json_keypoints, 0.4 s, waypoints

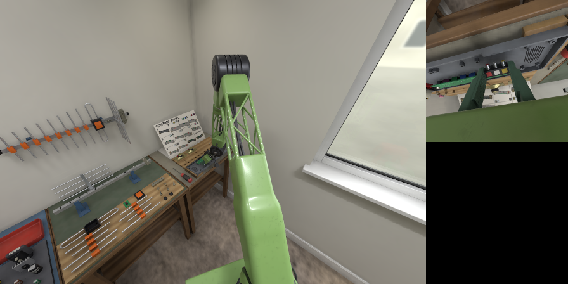R 810 7 28, 44 30 -84, -55 83 0, 43. Base. Camera 25 170 761, 79 -23 -56, -28 -96 0
{"arm": {"points": [757.0, -28.9, 129.6, 827.7, -19.2, 28.2, 792.9, 33.0, 28.4]}, "base": [0.0, 0.0, 0.000]}

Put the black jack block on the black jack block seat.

{"arm": {"points": [774.8, -29.4, 142.4, 829.2, -24.7, 32.3, 799.9, 19.3, 32.4]}}
